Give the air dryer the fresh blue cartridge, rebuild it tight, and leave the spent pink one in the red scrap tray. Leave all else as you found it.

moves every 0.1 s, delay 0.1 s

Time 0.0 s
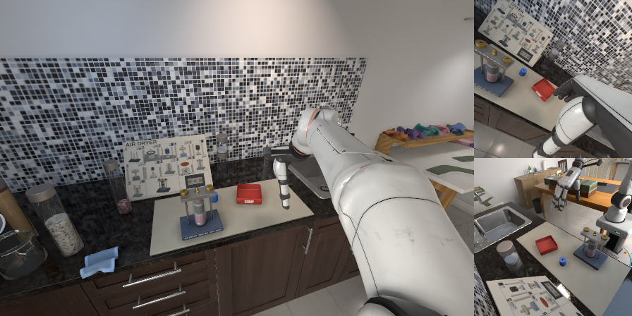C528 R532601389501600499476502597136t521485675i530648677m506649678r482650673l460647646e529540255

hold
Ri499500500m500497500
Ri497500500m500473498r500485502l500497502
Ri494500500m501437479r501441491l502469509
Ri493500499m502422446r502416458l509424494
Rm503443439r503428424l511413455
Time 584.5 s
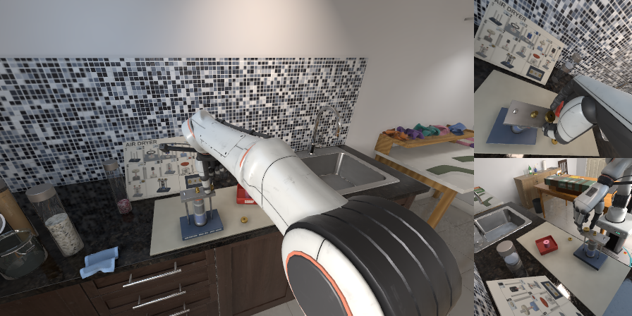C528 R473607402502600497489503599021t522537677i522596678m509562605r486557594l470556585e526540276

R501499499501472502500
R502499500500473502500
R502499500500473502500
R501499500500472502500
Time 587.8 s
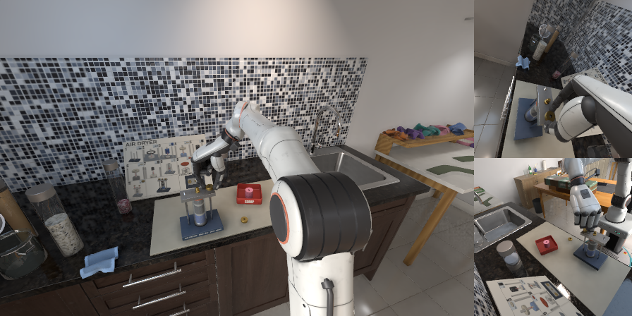C528 R473607401502600499405503530011t520543676i522587677m509562599r486557589l470557579e525545295

R502498499501535500500m500500496r500501496l500501497
R502499499502533500500t504517495m500500496r500501496l500501497
R501499499502530500500
R501498499502529500500t504517496m500500496r500501496l500501497
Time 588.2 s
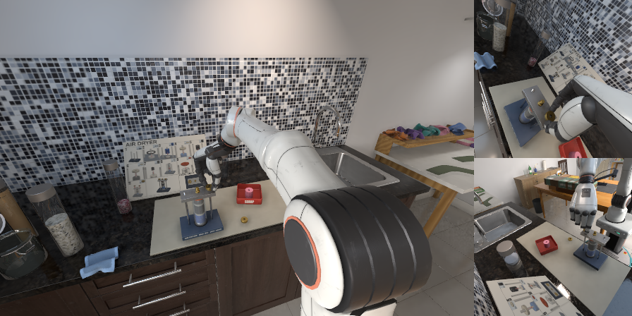C528 R473607401501600498427503569010t520543676i522588678m509562595r486558584l470558576e526542284

R501498499502527499500m500500496l500501497
R501498499501527499500
R501498499501527499500m500501497r499502498l500501498
R501499499501527499500
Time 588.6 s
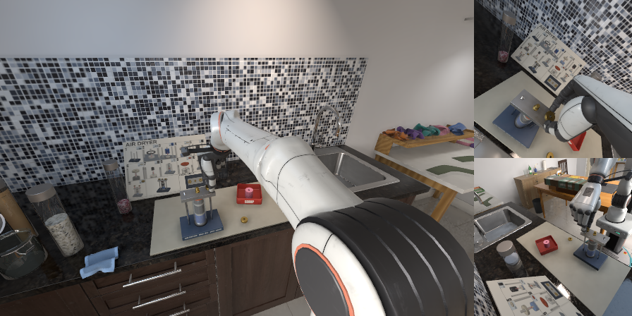C528 R473607402500600498467502594011t521543676i522588678m509562590r486559581l469559573e527540276

R501499499501529499500
R500499499501530498500m500501500r500502499
R500499499500532498500
R501499499500534499500
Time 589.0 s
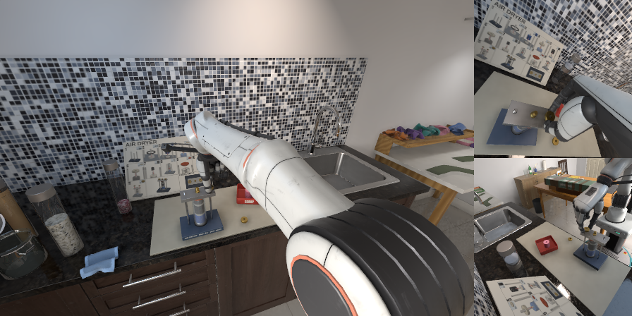C528 R473607402500600498506502600011t520544676i522588678m509564589r486561580l469560572e526540276

R501499499500534499500
R500499499499531498500
R500499499499524498500
R500499499499516499500
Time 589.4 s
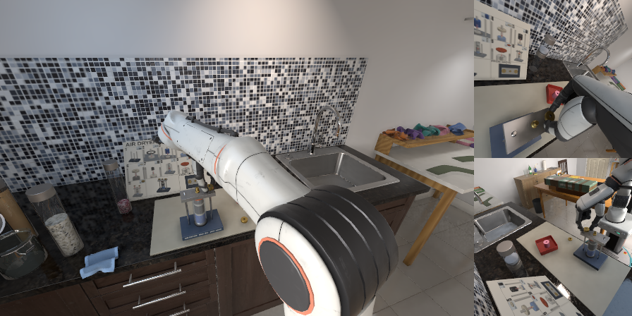C528 R474606402499600499555502583011t520544676i522588678m509564589r486561579l469560572e518542284

R501499499499509499500
hold
Rt505516496
hold
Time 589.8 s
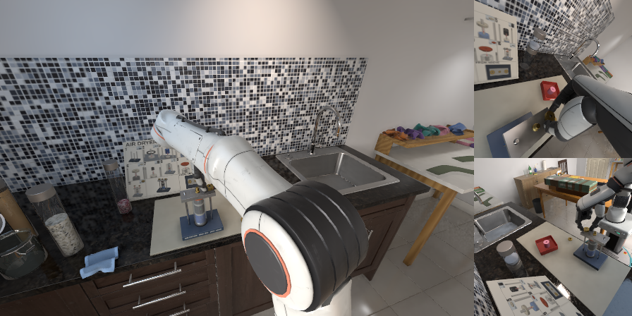C528 R474607402500600498562502579011t521544676i522588678m509564589r486561579l469560572e516543287

R500499499500500500500
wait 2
Rt501508498i501491498
Rt500499500i500499500
Ri500501500
R501499499t501498500i500501500
Rt501498500i500501500
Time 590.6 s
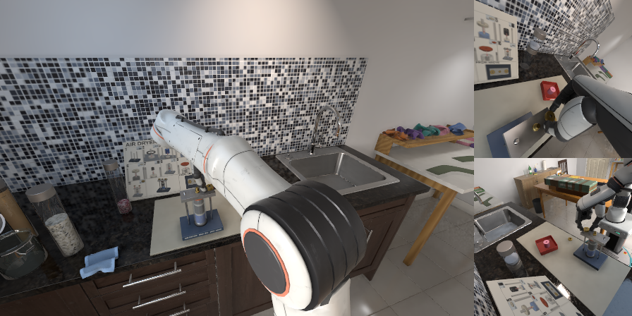C528 R473606402500600498562502579015t521541677i522591678m509564589r486561579l469560572e516543287

Rt500497500i500502500
Rt500495500i500506499m500497504r500498505l501498505
Rm500499505l500498505
Rt500498500m499499511r500497510l501497508
Ri500501500m499500509r500499506l500499505
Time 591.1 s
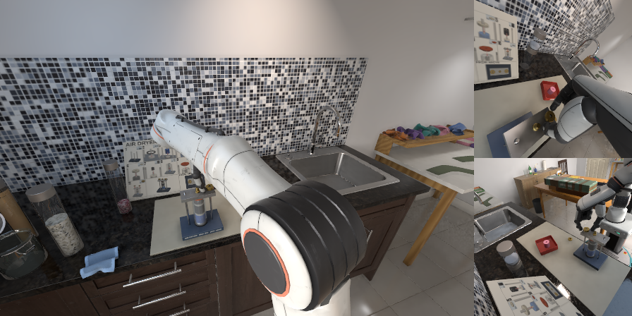C528 R474606402500600498562502579020t521537677i522595678m509562592r486559583l469558575e516543287

R501499499500498500500m500500506r500500505l500500504
R501499499500493500500m500500503r500500503l500500502
R501499499500485500500m500500503r500499504l501500502
R502499500500476500500m500500503r500500503l501500502
